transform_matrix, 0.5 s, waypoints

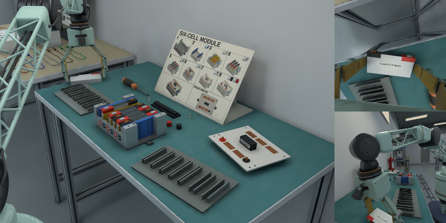R 837 -640 16, -13 5 -99, -35 -94 0, 163. Camera -680 3 668, 71 -53 -46, -60 -80 0
matrix: 0.928 -0.350 -0.130 0.837 -0.347 -0.937 0.048 -0.640 -0.138 0.001 -0.990 0.016; gripper: 0.163

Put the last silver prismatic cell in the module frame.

matrix: 0.929 -0.351 -0.115 0.838 -0.349 -0.936 0.036 -0.640 -0.120 0.006 -0.993 0.016; gripper: 0.131
